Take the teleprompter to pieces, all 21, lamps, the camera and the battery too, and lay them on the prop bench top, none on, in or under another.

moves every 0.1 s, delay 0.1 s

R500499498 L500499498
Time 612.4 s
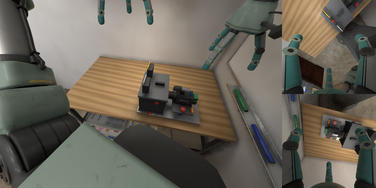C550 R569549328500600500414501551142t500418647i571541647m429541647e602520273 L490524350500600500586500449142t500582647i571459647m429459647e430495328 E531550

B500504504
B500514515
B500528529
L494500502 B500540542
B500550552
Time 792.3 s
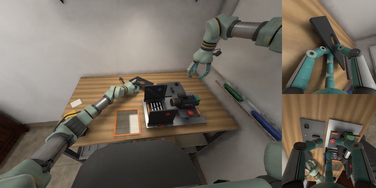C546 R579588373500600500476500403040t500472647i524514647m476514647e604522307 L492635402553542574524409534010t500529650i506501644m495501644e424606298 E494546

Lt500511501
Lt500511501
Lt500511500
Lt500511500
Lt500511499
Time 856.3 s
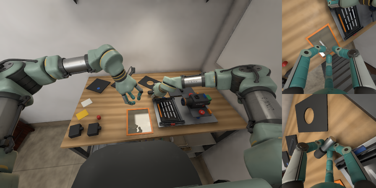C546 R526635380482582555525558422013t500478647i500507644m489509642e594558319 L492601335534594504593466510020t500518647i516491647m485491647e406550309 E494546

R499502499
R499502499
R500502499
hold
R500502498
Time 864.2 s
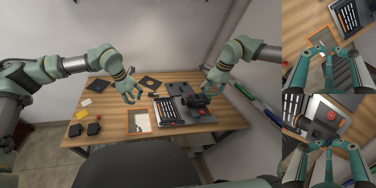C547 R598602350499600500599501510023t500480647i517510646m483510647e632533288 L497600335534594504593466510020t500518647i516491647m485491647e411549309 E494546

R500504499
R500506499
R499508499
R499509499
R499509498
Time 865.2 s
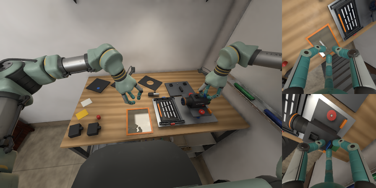C547 R598608350499600500599501510023t500480647i517510646m483510647e632536289 L497600335534594504593466510020t500518647i516491647m485491647e411549309 E494546

R499499499
Rm499501500
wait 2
Rt500505500i496497500m504498500
hold
Rt500506500i496497500m504498500
Rt500506500i496498500m505497500
Rt500506500i496498500
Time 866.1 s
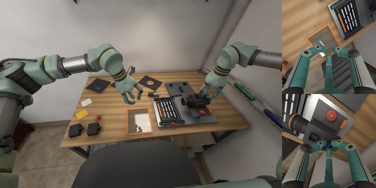C547 R598608350499600500599501510014t500485647i513507647m487508647e632536289 L497600335534594504593466510020t500518647i516491647m485491647e411549310 E494546

Rt500506500i496498500m505497500
Rt500506500i495497500m505497500
Rt500501500i495497500m505497500
Rt500500499i495497499m500500499
Rt500506497i496497497m504497497
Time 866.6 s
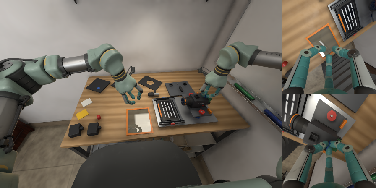C547 R598608350499600500599501510004t500490648i508505648m492505648e632536289 L497600335534594504593466510020t500518647i516491647m485491647e411549310 E494546

Rt500512495i492494494m510494494
Rt500516492i486491490m516490490
Rt500516492i484490489m517489489
hold
R500498498m515490490
R500497499
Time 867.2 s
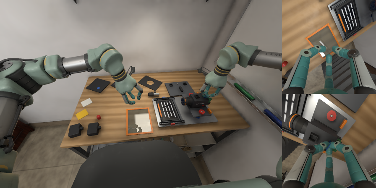C547 R598608350499600500599501510000t500492647i506505646m494505646e632536289 L497600335534594504593466510020t500518647i516491647m485491647e411549310 E494546

R500496499
R500495499
R500493499
R499493499
R499492499
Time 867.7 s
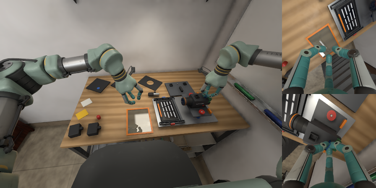C547 R598607350499600500599501510000t500492647i506505646m494505646e632535289 L497600335534594504593466510020t500518647i516491647m485491647e411549309 E494546

R499492499
R499491499
R499491498
R499491498
R499491498
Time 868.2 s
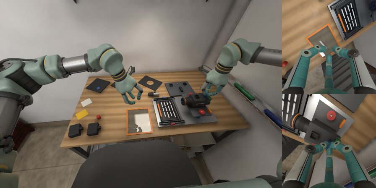C547 R598605350499600500599501510000t500492647i506505646m494505646e632534288 L497600335534594504593466510020t500518647i516491647m485491647e411549309 E494546

R499492498i486489490
R499492499
R499493499
R499494499
hold
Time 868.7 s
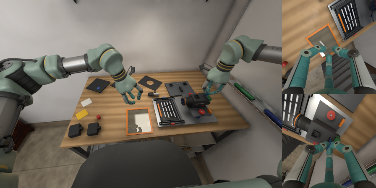C547 R598602350499600500599501510000t500492647i506505646m494505646e632533288 L497600335534594504593466510020t500518647i516491647m485491647e411549309 E494546

hold
hold
hold
R497496499500501500500
R495493500500502501500
R492490503500505502500
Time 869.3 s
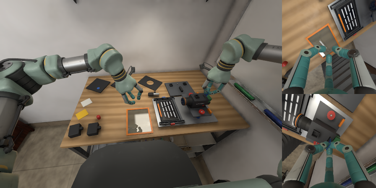C547 R598601350499600500600501510000t500492647i506505646m494505646e632533288 L497600335534594504593466510020t500518647i516491647m485491647e411549309 E494546

R488488505500508503500
R483490509501512505500
R479493513502516506500
R474498516503519507500
R471503518504520508500
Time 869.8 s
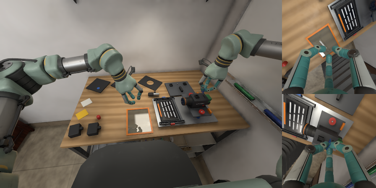C547 R593598353494600502600506496000t500492647i506505646m494505646e630532290 L497600335534594504593466510020t500518647i516491647m485491647e411549309 E494546

R468505519504521508500t501515491i487489490
R467507520505521509500
R467508521505522508500
R468509522505522508500
R469508522505522508500
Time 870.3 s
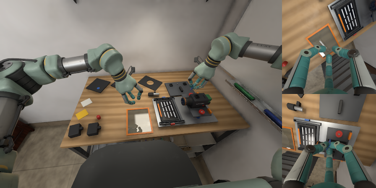C547 R580601362485598510594518469000t500492647i506505646m494505646e627535295 L497600335534594504593466510020t500518647i516491647m485491647e411549309 E494546

R470507521505522509500
R470508521505522509500
R469510521505522509500
R468511521505522508500
R468511521505522508500
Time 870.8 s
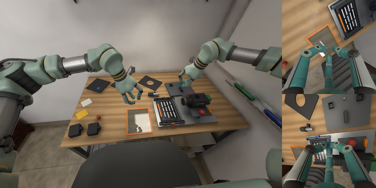C547 R569605371479595522578530445000t500492647i506505646m494505646e623540301 L497600335534594504593466510020t500518647i516491647m485491647e411549309 E494546

R468511522505522508500
R469511522505521509500
R472514521505520508500
R475517519505517508500
R479524515505514506500
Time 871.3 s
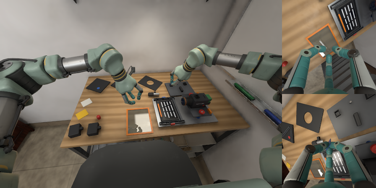C547 R557610380477591534556541428000t500492647i506505646m494505646e617544307 L497600335534594504593466510020t500518647i516491647m485491647e411549309 E494546

R483530513506511505500t501515491i487489491m514489490
R486535510506508504500t501515491
R489538507506506504500t501515491
R491537505505504503500t501515491
R492534503505503503500t501515491
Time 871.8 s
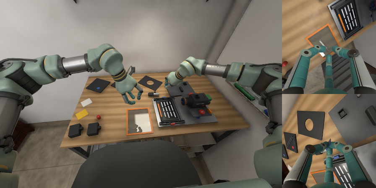C547 R551623385476587543543549424000t500492647i506505646m494505646e613553311 L497600335534594504593466510020t500518647i516491647m485491647e412549309 E494546

R493528502t501515491
R495522500503502501500t501515491
R496516500t501515491
R497512499t501515491
R498509499t501515491
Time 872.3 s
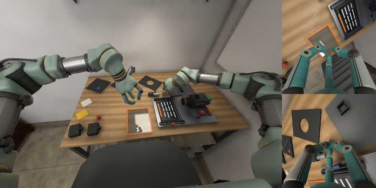C547 R549633386475585547540553425000t500492647i506505646m494505646e612561312 L497600335534594504593466510020t500518647i516491647m485491647e411549309 E494546

R498507499t502516491
R499505500t502516491
R499503500t502516491
Rt502516491
Rt502516491
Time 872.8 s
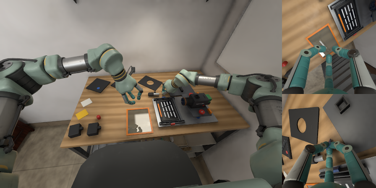C547 R549636387475585547540553425000t500493647i506505646m494505646e611563312 L497600335534594504593466510020t500518647i516491647m485491647e411549309 E494546

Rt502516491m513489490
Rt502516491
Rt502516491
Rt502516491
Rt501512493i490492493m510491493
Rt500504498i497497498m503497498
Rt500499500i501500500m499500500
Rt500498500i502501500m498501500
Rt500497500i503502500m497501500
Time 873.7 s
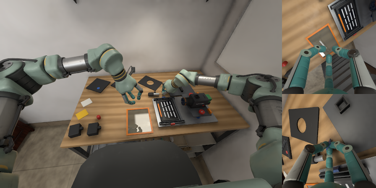C547 R549636387475585547540553425002t500491647i507505647m494506646e611563312 L497600335534594504593466510020t500518647i516491647m485491647e411549309 E494546

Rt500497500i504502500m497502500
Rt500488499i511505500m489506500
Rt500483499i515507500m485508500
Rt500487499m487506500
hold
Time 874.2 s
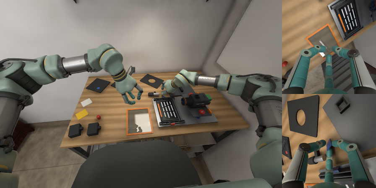C547 R549636387475585547540553425024t500479647i517510646m484511646e611563312 L497600335534594504593466510020t500518647i516491647m485491647e411549309 E494546

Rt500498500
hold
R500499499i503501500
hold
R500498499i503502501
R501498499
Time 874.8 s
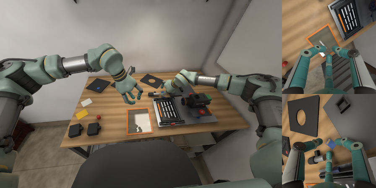C547 R549636387475585547540553425039t500472646i524513646m476514646e611563312 L497600335534594504593466510020t500518647i516491647m485491647e412549309 E494546

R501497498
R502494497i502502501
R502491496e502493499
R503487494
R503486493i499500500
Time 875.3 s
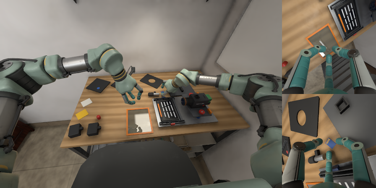C547 R550635386476585547540553425041t500472646i526515647m476514646e611563312 L497600335534594504593466510020t500518647i516491647m485491647e411549309 E494546

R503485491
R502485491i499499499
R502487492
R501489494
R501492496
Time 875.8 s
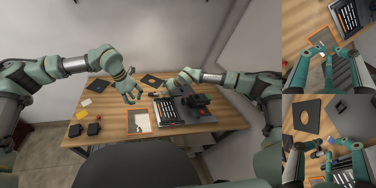C547 R551630384475585547540553425040t500472646i524514646m476514646e614559310 L497600335534594504593466510020t500518647i516491647m485491647e411549309 E494546

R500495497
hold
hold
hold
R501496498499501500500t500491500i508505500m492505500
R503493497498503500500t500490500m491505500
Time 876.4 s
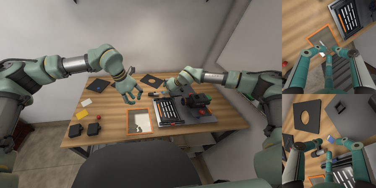C547 R551629383475585547540553425041t500471646i525514646m476514646e615558309 L497600335534594504593466510020t500518647i516491647m485491647e411549309 E494546

R506488496496507500500
R509484494494511500500
R513479492492515499500
R517475491491518499500
R519473490490519498500
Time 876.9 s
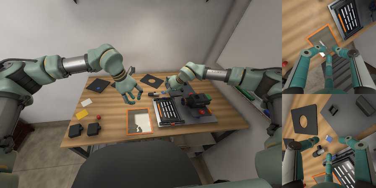C547 R555624381481588544530548418060t500462646i532519646m467519646e616555309 L497600335534594504593466510020t500518647i516491647m485491647e411549309 E494546

R521472489489520498500
R521471489489521498500
R521471489488521498500
R521470490488521498500
R521470491488521499500
